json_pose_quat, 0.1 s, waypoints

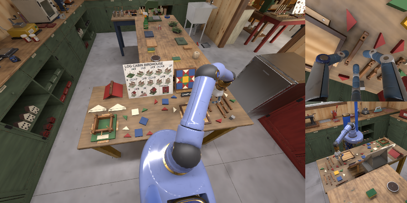R 443 -413 72, 0 0 -100, 1 -100 0, 40, tips 0 -29 146, 24 14 146, -24 14 146. Base. Head -8 55. Camera 11 141 769, 57 -8 -82, -14 -99 0
{"arm": {"position": [0.443, -0.413, 0.072], "rotation": [0.002, 1.000, 0.006, 0.001], "gripper": 0.040, "thumb": [0.000, -0.029, 0.146], "index": [0.024, 0.014, 0.146], "middle": [-0.024, 0.014, 0.146]}, "base": [0.000, 0.000, 0.000], "head": [-0.140, 0.961]}

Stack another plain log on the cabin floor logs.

{"arm": {"position": [0.442, -0.414, 0.066], "middle": [-0.023, 0.015, 0.146]}, "head": [-0.154, 0.949]}
